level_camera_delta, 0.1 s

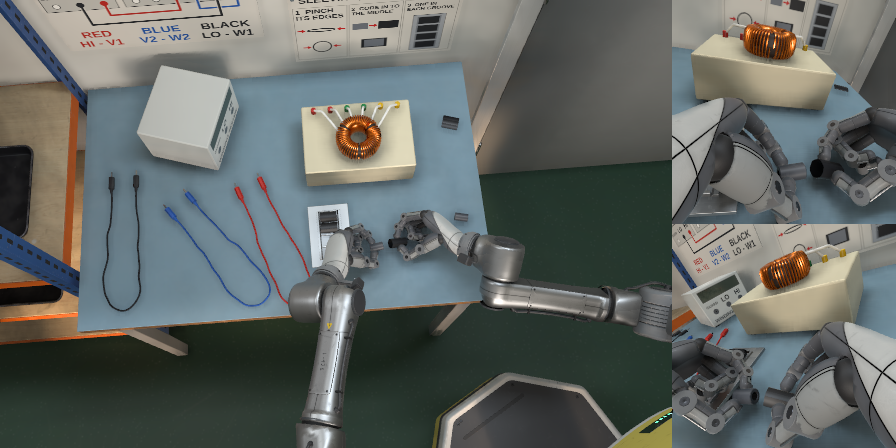R 107 1362 385, -80 56 -20, -24 0 97, 5, tips 17 35 123, 18 66 124, 7 47 78, -11 43 70. L 55 1363 373, 69 71 17, 24 1 -97, 4, tips 17 -37 122, 19 -65 123, 7 -48 68, -11 -47 60. Base. Camera 1382, -2 95 30, 100 2 0

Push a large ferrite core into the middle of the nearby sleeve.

R500500500500500500498t500502500i500498500m500500500r500500499 L502499500500499500496t499493498i501507498m500500500r500500500 B500500500
